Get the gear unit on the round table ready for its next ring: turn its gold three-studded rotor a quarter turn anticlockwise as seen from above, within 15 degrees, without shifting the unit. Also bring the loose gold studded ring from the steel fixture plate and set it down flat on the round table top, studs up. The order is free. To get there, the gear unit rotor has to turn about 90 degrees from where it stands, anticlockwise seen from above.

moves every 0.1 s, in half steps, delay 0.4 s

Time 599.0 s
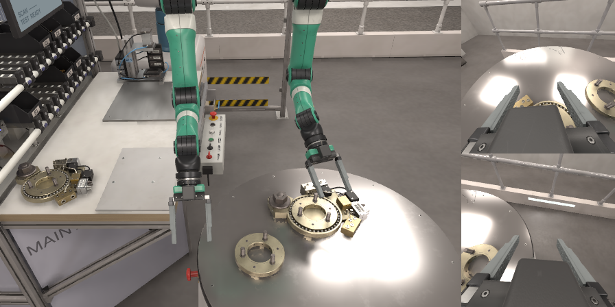C537 R470691406506571430400500491080e460641510 L573689450527551418405500469080e557644561

hold
hold
hold
hold
hold
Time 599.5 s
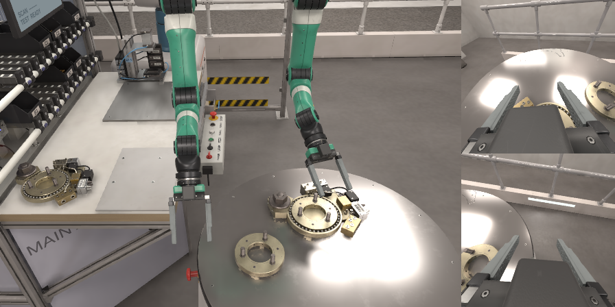C537 R470691406506571430400500491080e460641510 L573688450527550418405500469080e557644561

hold
hold
hold
hold
hold
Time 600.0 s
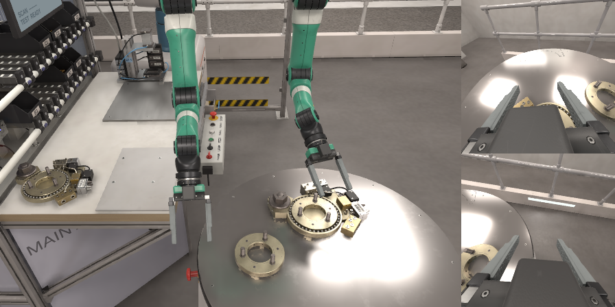C537 R470691406506571430400500491080e460641510 L573688450527550418405500469080e557644561

done
